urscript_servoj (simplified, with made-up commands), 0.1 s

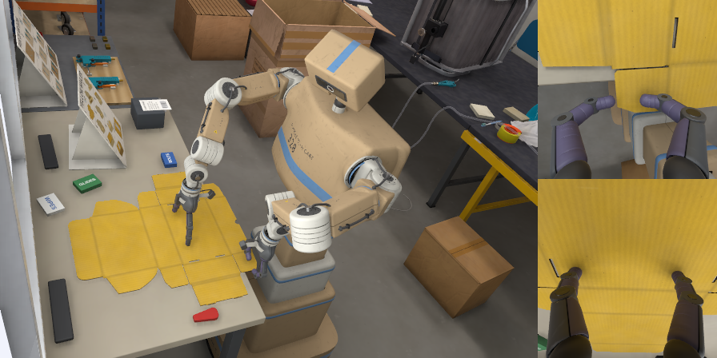R joints 98 -12 -123 63 -60 16 79, 451 -42 815, 9 0 -100, 1 100 0, 126, tips 0 -76 146, 0 75 146. L joints 99 23 -123 131 -56 -23 -80, 289 166 802, 14 -14 -98, -1 -99 14, 32, tips 0 25 130, 0 -24 130. Torso joints 467. Base. Camera 862 961 1942, -44 -64 -62, -89 41 21
right: servoj([1.7171, -0.2095, -2.1545, 1.0979, -1.0423, 0.2746, 1.3838])
right: rq_move(0)
right: set_thumb([0.000, -0.076, 0.146])
right: set_index([0.000, 0.075, 0.146])
left: servoj([1.7259, 0.4083, -2.1453, 2.2818, -0.9718, -0.4039, -1.4011])
left: rq_move(190)
left: set_thumb([0.000, 0.025, 0.130])
left: set_index([0.000, -0.024, 0.130])
set_torso([0.467])
set_base([0.000, 0.000, 0.0000])

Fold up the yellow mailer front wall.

right: servoj([1.6892, -0.2169, -2.1707, 1.0747, -1.0293, 0.2667, 1.3737])
right: set_thumb([0.000, -0.074, 0.146])
right: set_index([0.000, 0.074, 0.147])
left: servoj([1.7149, 0.3840, -2.1391, 2.2625, -0.9719, -0.4023, -1.3925])
left: set_thumb([0.000, 0.025, 0.131])
set_base([0.000, 0.000, 0.0001])
